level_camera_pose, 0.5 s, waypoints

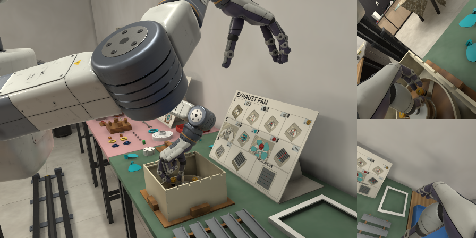R 154 86 676, 0 100 0, 98 0 17, 96, tips 15 -12 123, 21 106 124, 4 106 125, -13 107 122, -28 104 102. L -57 481 917, -1 100 -7, 99 2 13, 20, tips 16 -28 124, 25 -63 125, 6 -63 125, -10 -42 57, -22 -41 52. Base. Camera 1346, -2 29 96, 100 8 0
R539522419500600500598500517096t500500500i500500500m500500500r500500500l500500500 L486620479499600493599502513020t500500500i500500500m500500500r500500500l500500500 B500500500

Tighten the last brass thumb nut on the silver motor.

R538522419 L486620479508600494536503593022t500499500i499497500m500497500r500502508l500501506
